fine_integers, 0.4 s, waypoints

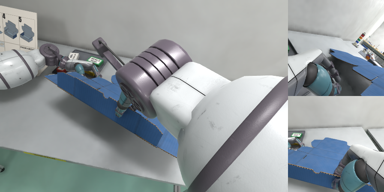R 680 -69 238, -20 40 -89, 96 -12 -27, 0, tips 19 47 153, 26 64 154, 6 66 153. L 862 209 40, -35 -84 -42, -93 35 7, 3, tips 21 -46 152, 30 -69 154, 5 -71 154. Base. Camera 454 -208 599, 63 23 -74, 46 -88 13
68018,-6872,23823,-20640,-17169,-1511,0,1868,4717,15277,2635,6352,15397,552,6588,15300,86175,20940,3966,12219,-16822,6882,330,2121,-4612,15233,2996,-6899,15378,544,-7066,15383,0,0,0

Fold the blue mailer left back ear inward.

68022,-6911,23835,-20631,-17158,-1539,0,3239,7614,14076,2882,4448,14492,640,5885,14902,85301,15010,3476,12217,-16826,6872,591,2135,-4453,15385,2967,-7124,15419,544,-7195,15399,8,-19,0
